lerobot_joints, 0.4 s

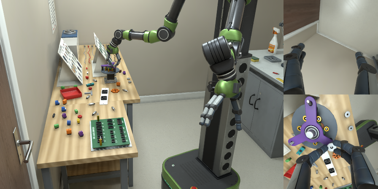R joints 50 13 75 13 -54 159, 424 -607 951, -5 4 -100, -83 55 7, 11, tips 0 -15 145, 12 14 145, -12 14 145. L joints 41 37 76 -30 -114 -46, 532 685 1184, 33 34 -88, -94 6 -33, 126, tips 0 75 145, 12 -74 147, -12 -74 147. Torso joints 842. Base. Camera 1101 1258 1654, -40 -81 -43, -90 44 1
{"right_j1.pos": 50.5, "right_j2.pos": 12.9, "right_j3.pos": 75.3, "right_j4.pos": 12.6, "right_j5.pos": -53.9, "right_j6.pos": 159.1, "right_grip.pos": 9, "right_thumb_x.pos": 0.0, "right_thumb_y.pos": -14.7, "right_thumb_z.pos": 144.8, "right_index_x.pos": 11.5, "right_index_y.pos": 13.9, "right_index_z.pos": 145.4, "right_middle_x.pos": -11.5, "right_middle_y.pos": 13.6, "right_middle_z.pos": 145.2, "left_j1.pos": 41.0, "left_j2.pos": 36.6, "left_j3.pos": 76.5, "left_j4.pos": -30.0, "left_j5.pos": -113.8, "left_j6.pos": -46.1, "left_grip.pos": 100, "left_thumb_x.pos": 0.0, "left_thumb_y.pos": 75.2, "left_thumb_z.pos": 145.4, "left_index_x.pos": 11.5, "left_index_y.pos": -74.1, "left_index_z.pos": 146.5, "left_middle_x.pos": -11.5, "left_middle_y.pos": -74.1, "left_middle_z.pos": 146.5, "t1.pos": 842.3, "forward.pos": 0.0, "left.pos": 0.0, "turn_left.pos": 0.0}

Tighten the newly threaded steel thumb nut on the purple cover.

{"right_j1.pos": 50.4, "right_j2.pos": 12.9, "right_j3.pos": 75.4, "right_j4.pos": 12.5, "right_j5.pos": -54.0, "right_j6.pos": 159.2, "right_grip.pos": 20, "right_thumb_x.pos": 0.0, "right_thumb_y.pos": -23.2, "right_thumb_z.pos": 145.1, "right_index_x.pos": 11.5, "right_index_y.pos": 22.5, "right_index_z.pos": 146.1, "right_middle_x.pos": -11.5, "right_middle_y.pos": 21.6, "right_middle_z.pos": 146.0, "left_j1.pos": 41.0, "left_j2.pos": 36.6, "left_j3.pos": 76.4, "left_j4.pos": -30.0, "left_j5.pos": -113.8, "left_j6.pos": -46.0, "left_grip.pos": 100, "left_thumb_x.pos": 0.0, "left_thumb_y.pos": 75.2, "left_thumb_z.pos": 145.4, "left_index_x.pos": 11.5, "left_index_y.pos": -74.1, "left_index_z.pos": 146.5, "left_middle_x.pos": -11.5, "left_middle_y.pos": -74.1, "left_middle_z.pos": 146.5, "t1.pos": 842.3, "forward.pos": 0.0, "left.pos": 0.0, "turn_left.pos": 0.0}
